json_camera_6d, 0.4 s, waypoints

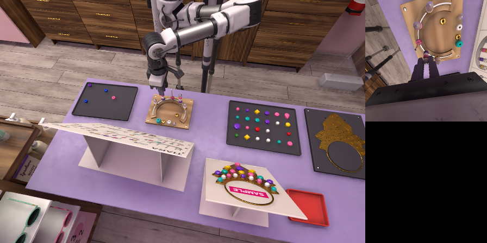R -86 -129 790, 1 49 87, -18 86 -48, 13. Base. Camera 714, -1 -49 -87
{"arm": {"position": [-0.086, -0.129, 0.790], "rotation": [0.983, 0.153, -0.102, -0.184, 0.856, -0.483], "gripper": 0.013}, "base": [0.000, 0.000, 0.000]}

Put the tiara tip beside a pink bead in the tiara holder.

{"arm": {"position": [-0.071, -0.103, 0.773], "rotation": [0.930, 0.314, -0.193, -0.368, 0.810, -0.456], "gripper": 0.000}, "base": [0.000, 0.000, 0.000]}
